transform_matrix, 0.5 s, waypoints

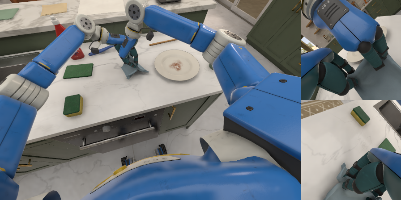R 578 -83 77, 1 -29 -96, -3 96 -29, 0, tips 13 38 125, 21 50 125, 3 50 126. L 654 -74 76, 1 -28 -96, -4 96 -28, 0, tips 15 -43 122, 21 -56 125, 3 -51 123. Base. Camera 130 -22 472, 49 -16 -86, -31 -95 0
right matrix: -0.999 -0.033 0.007 0.578 -0.033 0.957 -0.288 -0.083 0.003 -0.288 -0.958 0.077; gripper: 0.000; thumb: 0.013 0.038 0.125; index: 0.021 0.050 0.125; middle: 0.003 0.050 0.126
left matrix: -0.999 -0.039 0.009 0.654 -0.040 0.960 -0.276 -0.074 0.002 -0.277 -0.961 0.076; gripper: 0.000; thumb: 0.015 -0.043 0.122; index: 0.021 -0.056 0.125; middle: 0.003 -0.051 0.123
base: 0.000 0.000 0.000

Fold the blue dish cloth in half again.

right matrix: -0.999 -0.033 0.010 0.579 -0.033 0.835 -0.550 -0.123 0.009 -0.550 -0.835 0.118; thumb: 0.020 0.077 0.105; index: 0.018 0.027 0.112; middle: 0.005 0.035 0.117
left matrix: -0.999 -0.030 0.018 0.657 -0.035 0.841 -0.540 -0.120 0.001 -0.541 -0.841 0.117; thumb: 0.019 -0.070 0.107; index: 0.020 -0.034 0.114; middle: 0.004 -0.043 0.119
